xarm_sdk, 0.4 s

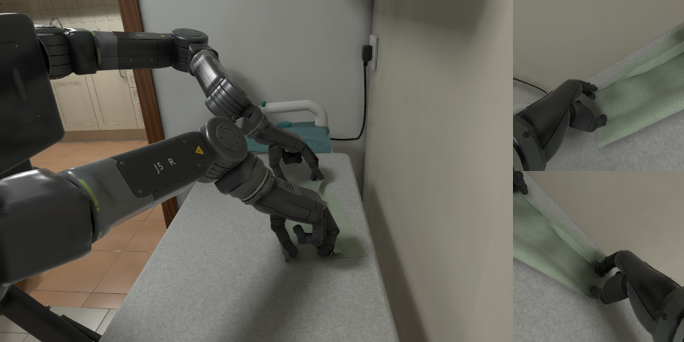R 562 -45 896, 8 1 -100, 97 23 8, 29, tips 15 31 124, 21 77 127, 5 75 128, -10 40 66, -21 39 60. L 534 196 896, 8 2 -100, -97 -22 -9, 57, tips 15 -32 124, 22 -110 122, 4 -98 130, -10 -40 66, -21 -39 60. Camera 575 -519 1254, -15 90 -42, 99 13 -7
right.set_servo_cartesian([561.8, -44.9, 896.2, 175.3, 0.3, 103.2])
right.set_gripper_position(260)
right.move_thumb(15.1, 31.5, 124.3)
right.move_index(20.6, 76.7, 127.2)
right.move_middle(4.6, 75.0, 128.5)
right.move_ring(-9.8, 40.1, 65.8)
right.move_little(-21.2, 39.0, 59.5)
left.set_servo_cartesian([534.2, 196.2, 895.8, -175.0, 0.3, -77.4])
left.set_gripper_position(503)
left.move_thumb(15.1, -32.2, 124.5)
left.move_index(21.7, -110.3, 122.4)
left.move_middle(4.2, -97.6, 129.9)
left.move_ring(-9.7, -39.9, 66.1)
left.move_little(-21.5, -38.7, 59.7)

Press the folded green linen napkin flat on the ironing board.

right.set_servo_cartesian([562.1, -44.6, 895.5, 175.3, 0.3, 103.1])
right.set_gripper_position(354)
right.move_thumb(15.0, 31.6, 124.3)
right.move_index(20.8, 88.5, 127.1)
right.move_middle(4.6, 86.4, 130.0)
right.move_ring(-9.9, 40.6, 65.3)
right.move_little(-20.9, 38.9, 59.6)
left.set_servo_cartesian([534.4, 196.7, 894.3, -175.0, 0.4, -77.4])
left.set_gripper_position(561)
left.move_thumb(15.2, -31.5, 124.7)
left.move_index(21.7, -114.6, 120.9)
left.move_middle(4.1, -106.0, 128.2)
left.move_ring(-9.8, -40.0, 65.9)
left.move_little(-21.1, -39.2, 59.3)
